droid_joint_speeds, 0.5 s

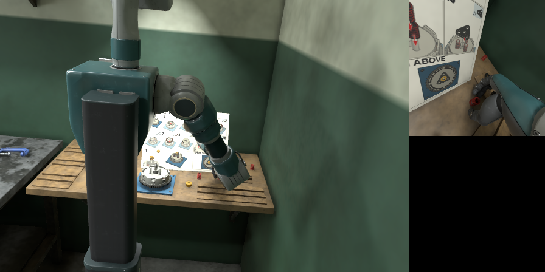R joints 16 31 -24 85 -2 -82 80, 535 -334 18, -1 -1 -100, 51 -86 0, 33, tips 15 23 124, 24 71 125, 6 71 125, -10 40 66, -22 39 60. Torso joints 841. Base. Camera -794 -204 757, 92 -3 -38, 1 -100 9

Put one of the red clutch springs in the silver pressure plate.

[0.00, 0.00, 0.00, 0.00, 0.00, 0.00, 0.00, 0.89, 0.000, 0.019, 0.000, 0.000, -0.021, 0.000, 0.000, -0.021, -0.001, 0.000, 0.000, 0.000, 0.000, 0.000, 0.000, 0.000, 0.000, 0.000, 0.000]
